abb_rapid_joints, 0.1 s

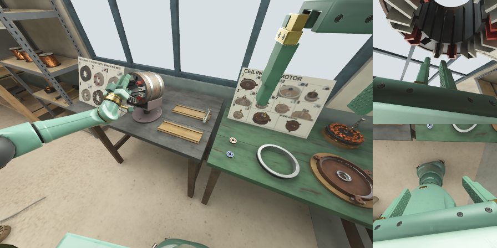R joints 137 35 -80 110 -97 135 -145, 324 -128 437, 0 0 -100, 0 -100 0, 110. L joints 69 60 -80 84 -59 -50 -2, 687 398 269, 93 -5 36, 15 95 -26, 20. Torso joints 310. Base. Camera 158 13 529, 70 12 -70, 16 -99 0
T_ROB_R: MoveAbsJ [137.2,34.8,-79.6,110.4,-97.3,135.2,-145.3], vmax, fine, tool0;
T_ROB_R: g_MoveTo 110.0;
T_ROB_L: MoveAbsJ [68.7,59.8,-79.7,84.0,-59.3,-50.5,-2.2], vmax, fine, tool0;
T_ROB_L: g_MoveTo 20.3;
Set_torso [310.3];
Set_base [0.0,0.0,0.0];

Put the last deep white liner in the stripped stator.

T_ROB_R: MoveAbsJ [137.0,34.8,-79.6,110.5,-97.3,135.1,-145.2], vmax, fine, tool0;
T_ROB_L: MoveAbsJ [66.3,62.7,-78.4,93.1,-46.2,-56.1,-6.8], vmax, fine, tool0;
T_ROB_L: g_MoveTo 30.3;
